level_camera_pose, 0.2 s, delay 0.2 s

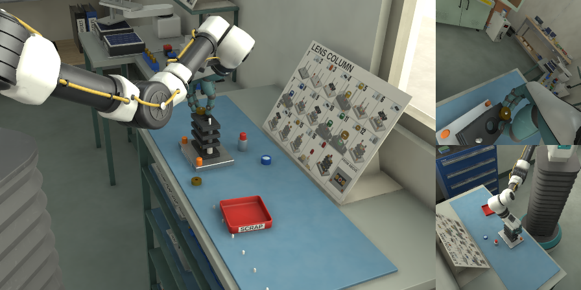R -37 584 1186, 0 100 0, -73 1 68, 27, tips 14 24 124, 25 67 126, 6 66 125, -9 40 59, -22 39 53. Base. Camera 1593, 1 51 86, 100 -1 0
R491646547500600500427501568027t500500500i500500500m500500500r500500500l500500500 B500500500

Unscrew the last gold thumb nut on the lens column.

R490646547500600500499500600034t501498500i499504499m500506500r500501505l500500504
